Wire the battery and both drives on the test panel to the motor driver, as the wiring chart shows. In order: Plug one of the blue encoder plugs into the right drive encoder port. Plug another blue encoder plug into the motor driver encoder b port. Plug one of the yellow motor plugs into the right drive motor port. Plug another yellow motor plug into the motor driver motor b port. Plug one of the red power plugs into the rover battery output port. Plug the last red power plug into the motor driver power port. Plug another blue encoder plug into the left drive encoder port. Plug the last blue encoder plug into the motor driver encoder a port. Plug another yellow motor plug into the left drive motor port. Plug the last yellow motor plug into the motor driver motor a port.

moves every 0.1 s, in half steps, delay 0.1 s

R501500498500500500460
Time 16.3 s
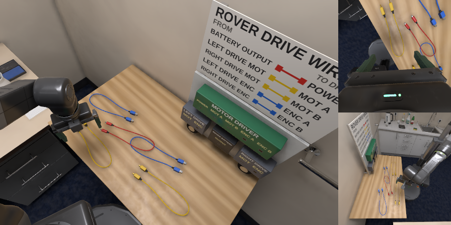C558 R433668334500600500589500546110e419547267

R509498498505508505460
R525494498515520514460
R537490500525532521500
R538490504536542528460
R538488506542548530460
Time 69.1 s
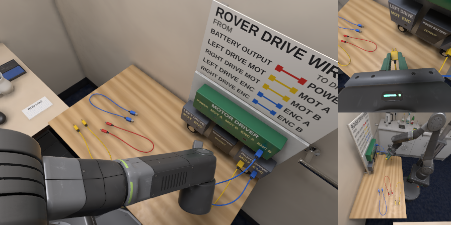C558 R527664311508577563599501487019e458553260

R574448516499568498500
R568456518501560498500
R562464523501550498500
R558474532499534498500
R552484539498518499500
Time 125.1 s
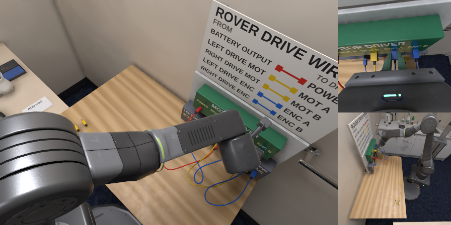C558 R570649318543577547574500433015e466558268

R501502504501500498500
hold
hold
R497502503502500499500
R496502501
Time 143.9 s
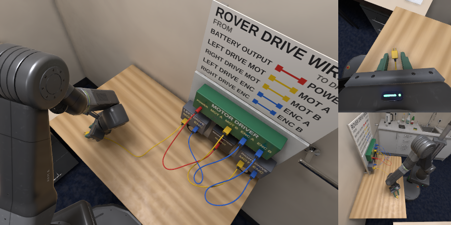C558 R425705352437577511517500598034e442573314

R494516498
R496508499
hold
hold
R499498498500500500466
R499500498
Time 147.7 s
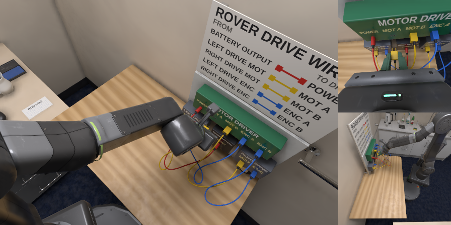C558 R541651330543577548574500433019e447551267

hold
R501500504
hold
hold
R498498499
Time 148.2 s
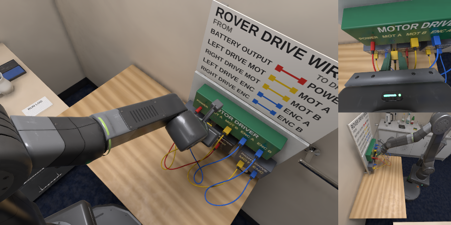C558 R542651332543577548574500433019e450552269

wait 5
R496500501
hold
R498498501
hold
hold
hold
R499496502501500498500
R503494505
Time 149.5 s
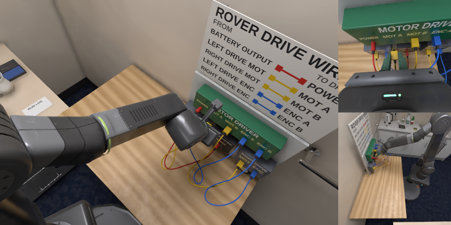C558 R542651333543577548574500433019e450552269

R502494507502500499500
R502494507
R505492505
R505494505501500498500
R503496505
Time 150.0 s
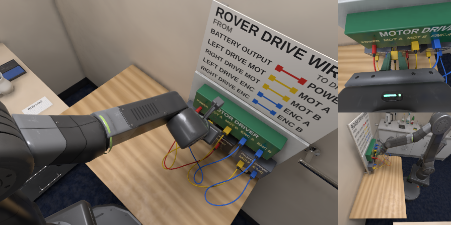C558 R544650334544576549574500433019e450552270

R502496507
R504498507
R504498507
R506498508
R506498508
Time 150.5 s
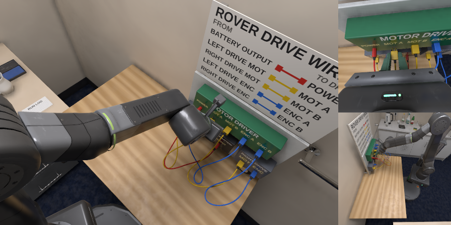C558 R545649336544575549574500433019e451553271

R506500508
R508500510
R508500510
R509502513
R512502516
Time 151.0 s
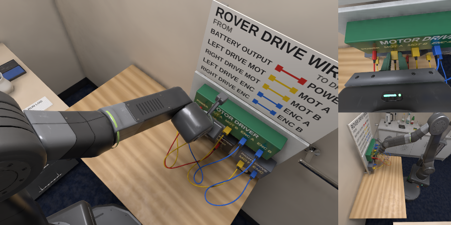C558 R547649337544576548574500433019e453554272

R514502518
R512502516502500499500
R499500502502500499500
hold
R499500502501500498500
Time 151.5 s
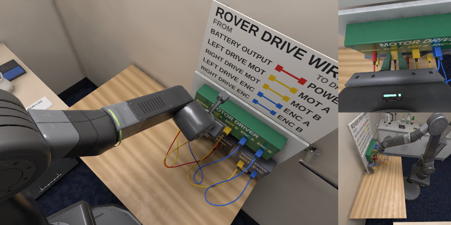C558 R547649338544576548574500433019e453554273

hold
hold
hold
R498502501502500499500
R494502498
hold
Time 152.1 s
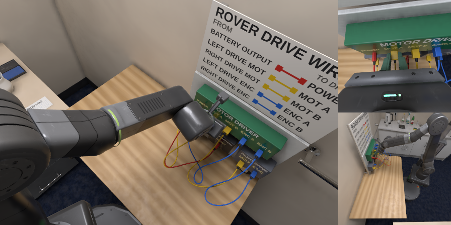C558 R547649338544575549574500433019e453554273

R495500497
hold
hold
R496498499500500500500
hold
hold
hold
R498498499
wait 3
R498498499500500500517
hold
hold
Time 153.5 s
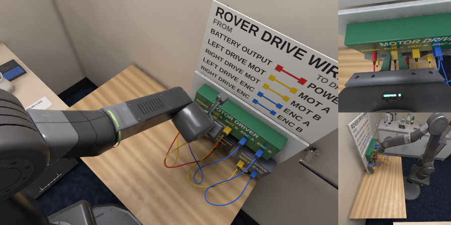C558 R547649338544575549574500433019e453554272

hold
hold
hold
R496498499
R491492494
R483484485
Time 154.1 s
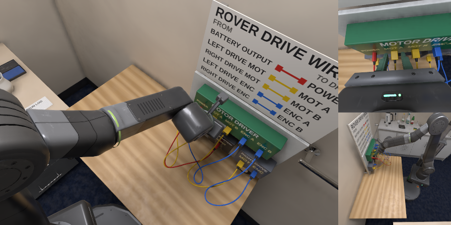C558 R547649338544575549574500433036e453554272

R476472475
R468464466
R455460453
R442464439
R431476426
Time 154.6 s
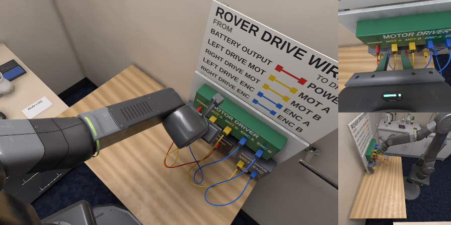C558 R538641329545575549574500433036e440548261

R426488420
R424494420
R424498420
R425500418
R426500422
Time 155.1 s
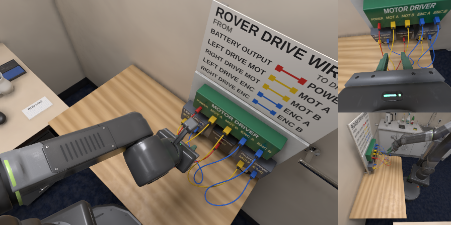C558 R521638309545574549574500433036e423545247

R438500436
R455500453
R478502475
hold
hold
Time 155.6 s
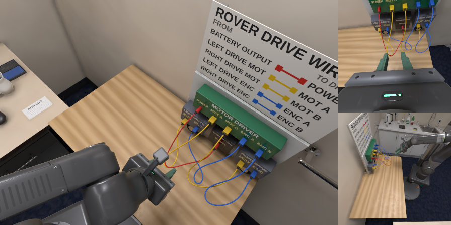C558 R507638294545574550574500433036e407546236

hold
R498498501
hold
hold
hold
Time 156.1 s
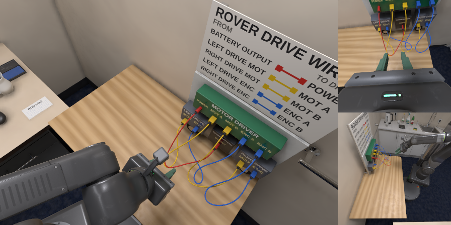C558 R507638294545575549574500433036e407546236

hold
hold
hold
hold
hold
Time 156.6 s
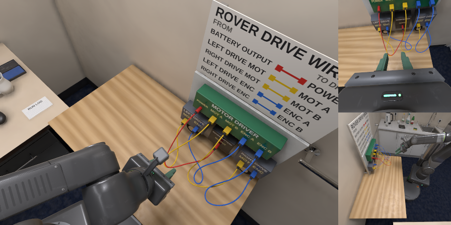C558 R507638294544575549574500433036e407546236

hold
hold
hold
hold
hold
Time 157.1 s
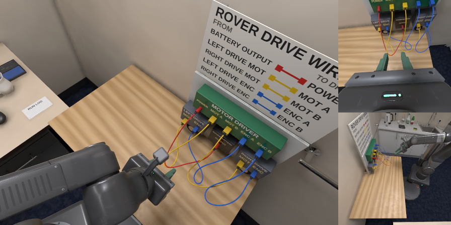C558 R507638294544575549574500433036e407546236

done
